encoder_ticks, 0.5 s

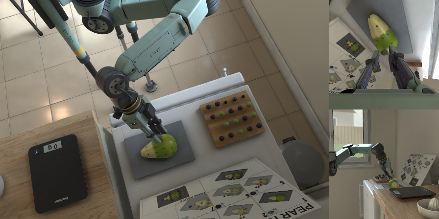R joints -50 107 76 131 101 91 50, 681 -87 952, 53 11 -84, -64 70 -32, 25. Torso joints 619. Base. Camera 861 -132 1699, -30 14 -94, 59 81 -6
1478,3267,2913,3536,3197,3086,2621,25,619,0,0,2048

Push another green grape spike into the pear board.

1477,3276,2894,3537,3177,3096,2620,25,619,0,0,2048
